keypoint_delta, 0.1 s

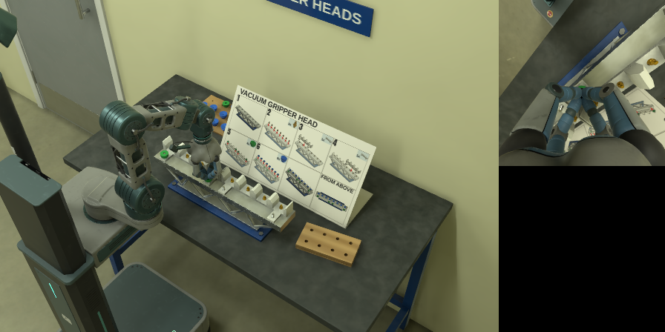R -184 1424 1367, 0 100 0, 58 0 81, 5, tips 0 -12 157, 11 0 157, 0 12 157, -12 0 157. Base. Camera 1579, -2 71 70, 100 3 0

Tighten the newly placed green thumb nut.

R500505500497500510504500488t500501500i500500500m500499499r502500500 B500500500
